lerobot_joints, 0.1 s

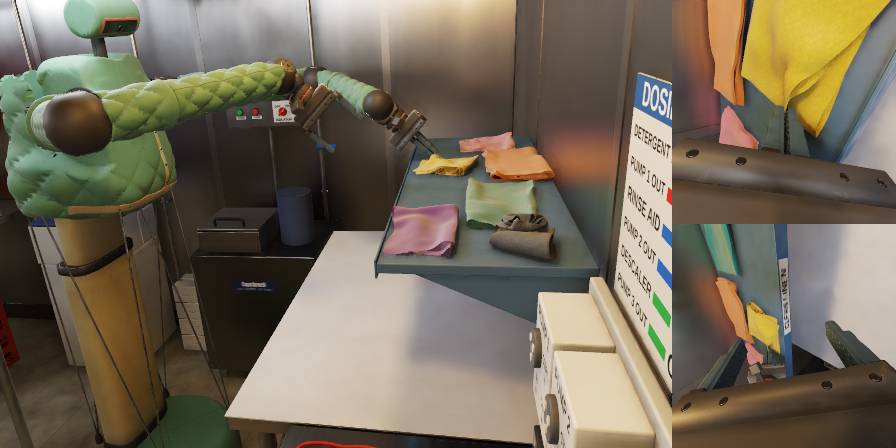R joints 99 46 -91 116 -120 66 -30, 831 -106 1389, 67 22 -71, -68 -21 -71, 99. L joints 90 35 -94 90 45 -64 -21, 1019 142 1278, 74 3 -67, -67 -2 -74, 3. Torso joints 908. Base. Camera 1225 -1418 1646, -30 89 -34, 95 29 -8
{"right_j1.pos": 98.5, "right_j2.pos": 46.0, "right_j3.pos": -90.5, "right_j4.pos": 115.6, "right_j5.pos": -120.2, "right_j6.pos": 65.9, "right_j7.pos": -30.3, "right_grip.pos": 90, "left_j1.pos": 90.2, "left_j2.pos": 35.1, "left_j3.pos": -93.5, "left_j4.pos": 90.1, "left_j5.pos": 45.4, "left_j6.pos": -63.6, "left_j7.pos": -20.6, "left_grip.pos": 3, "t1.pos": 908.4, "forward.pos": 0.0, "left.pos": 0.0, "turn_left.pos": 0.0}

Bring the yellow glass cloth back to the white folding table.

{"right_j1.pos": 98.5, "right_j2.pos": 46.0, "right_j3.pos": -90.5, "right_j4.pos": 115.6, "right_j5.pos": -120.2, "right_j6.pos": 65.9, "right_j7.pos": -30.3, "right_grip.pos": 90, "left_j1.pos": 90.0, "left_j2.pos": 35.3, "left_j3.pos": -93.5, "left_j4.pos": 90.4, "left_j5.pos": 45.1, "left_j6.pos": -63.5, "left_j7.pos": -20.4, "left_grip.pos": 5, "t1.pos": 908.4, "forward.pos": 0.0, "left.pos": 0.1, "turn_left.pos": 0.0}
